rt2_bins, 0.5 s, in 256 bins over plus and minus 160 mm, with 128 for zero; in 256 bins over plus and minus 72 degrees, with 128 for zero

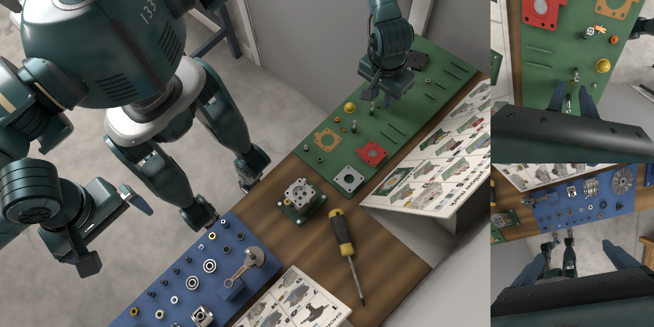R 348 -229 298, 0 0 -100, 0 -100 0, 110. L 410 369 45, 0 0 -100, -100 0 0, 26. Base. Camera 692 -94 888, -42 14 -89, 66 72 -20

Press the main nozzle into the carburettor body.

0 128 128 128 128 128 128 0 128 127 122 128 128 128 194 128 128 128
